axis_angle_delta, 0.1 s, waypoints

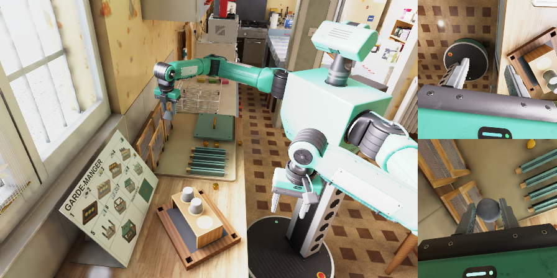R 573 -445 247, -10 -13 -99, -70 71 -2, 41. L 484 301 299, 0 -1 -100, 77 -64 0, 63. Base. Camera 896 623 837, -37 -74 -56, -90 43 4

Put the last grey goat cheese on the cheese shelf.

right position: 1.1 9.5 0.0; rotation: 0.23 0.18 -0.96 14.6; gripper: 3.5
left position: 0.0 0.0 0.0; rotation: 0.58 -0.82 0.00 0.5
base: 0.0 0.0 0.0
